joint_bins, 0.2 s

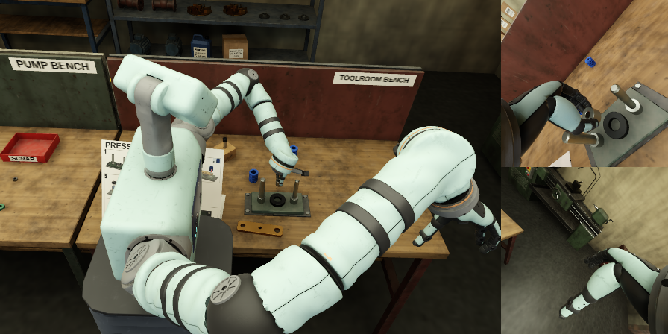R joints 136 70 -99 81 -103 96 -172, 507 -241 616, 0 0 -100, 100 0 0, 81, tips 13 -10 103, 18 89 104, 3 90 105. L joints 63 80 -91 128 -164 118 -61, 323 388 137, 0 0 -100, -1 -100 0, 21, tips 13 -21 104, 18 -54 105, 4 -55 105. Torso joints 351. Base. Camera 176 -603 1083, 3 74 -67, 100 0 4

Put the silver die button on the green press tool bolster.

128 128 128 128 128 128 128 255 128 128 128 128 128 128 128 128 128 127 127 128 127 128 128 129 19 128 128 128 128 128 128 128 128 128 128 128 128 128
